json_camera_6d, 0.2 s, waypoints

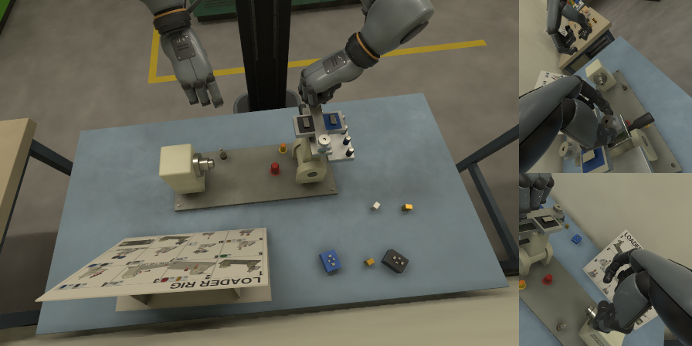R -109 -167 551, 6 40 92, 35 85 -39, 17, tips 17 23 107, 26 69 109, 6 44 75, -13 40 66. L 128 -167 581, 6 40 91, 99 -17 1, 9, tips 17 -28 123, 25 -62 125, 6 -45 64, -13 -42 57. Base. Camera 752, -5 -39 -92
{"right": {"position": [-0.109, -0.167, 0.551], "rotation": [0.936, -0.341, 0.092, 0.348, 0.852, -0.391], "gripper": 0.017, "thumb": [0.017, 0.023, 0.107], "index": [0.026, 0.069, 0.109], "middle": [0.006, 0.044, 0.075], "ring": [-0.013, 0.040, 0.066]}, "left": {"position": [0.128, -0.167, 0.581], "rotation": [-0.161, -0.900, 0.406, 0.985, -0.171, 0.012], "gripper": 0.009, "thumb": [0.017, -0.028, 0.123], "index": [0.025, -0.062, 0.125], "middle": [0.006, -0.045, 0.064], "ring": [-0.013, -0.042, 0.057]}, "base": [0.000, 0.000, 0.000]}

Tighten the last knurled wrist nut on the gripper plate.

{"right": {"position": [-0.109, -0.166, 0.551], "rotation": [0.936, -0.339, 0.091, 0.346, 0.853, -0.389], "gripper": 0.016, "thumb": [0.017, 0.023, 0.107], "index": [0.026, 0.069, 0.109], "middle": [0.006, 0.044, 0.074], "ring": [-0.013, 0.040, 0.067]}, "left": {"position": [0.128, -0.167, 0.580], "rotation": [0.221, -0.902, 0.372, 0.974, 0.181, -0.138], "gripper": 0.000, "thumb": [0.018, -0.038, 0.121], "index": [0.024, -0.051, 0.121], "middle": [0.006, -0.044, 0.064], "ring": [-0.013, -0.041, 0.057]}, "base": [0.000, 0.000, 0.000]}
